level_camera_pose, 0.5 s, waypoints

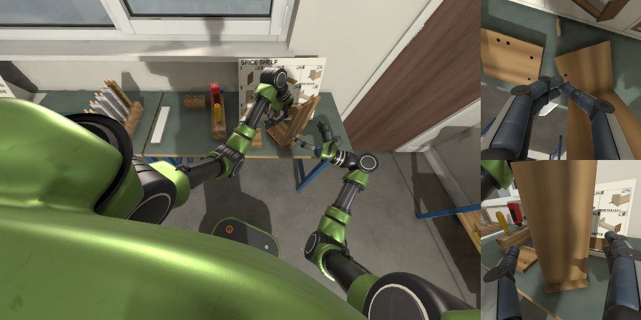R 285 547 430, -47 5 88, 88 -1 47, 126, tips 0 -75 145, 12 74 147, -12 74 147. L 170 605 534, -8 99 -6, 98 9 18, 0, tips 0 9 144, 12 -5 145, -12 -7 146. Base. Camera 709, 0 88 47, 100 0 0
R571637357453505588588499547126t500500500i500500500m500500500 L542651384492599494598509518000t500500500i500500500m500500500 B500500500

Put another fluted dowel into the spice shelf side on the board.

R571637357452504588588499548126i500501500m500499500 L544661381492599493598509516000t500496498m500506497
